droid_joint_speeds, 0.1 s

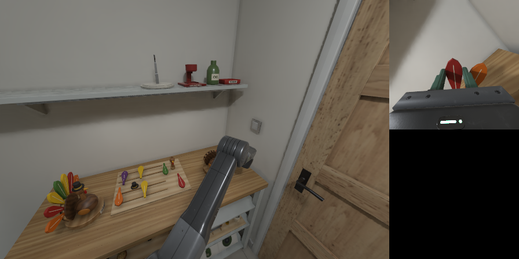R joints 60 68 44 100 65 -70, 631 -565 1039, 100 5 -1, 3 -72 -69, 41. Torso joints 494. Base. Camera -83 -38 1569, 84 -34 -42, -37 -93 0

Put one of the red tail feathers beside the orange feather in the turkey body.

[0.00, 0.00, 0.02, 0.01, 0.00, -0.02, 0.67, 0.000, 0.000, 0.000, 0.00]
